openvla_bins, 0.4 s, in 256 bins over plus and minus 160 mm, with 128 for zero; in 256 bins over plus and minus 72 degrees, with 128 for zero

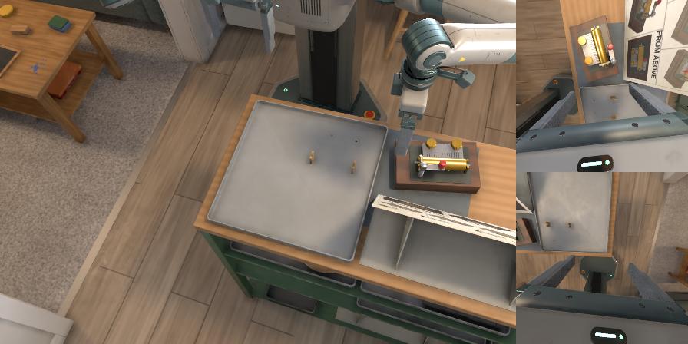R -34 -308 1049, 14 46 88, -89 -33 31, 128. L 336 -108 1043, 14 46 88, -26 87 -42, 128. Camera 1955, -14 -47 -87

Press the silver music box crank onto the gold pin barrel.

done
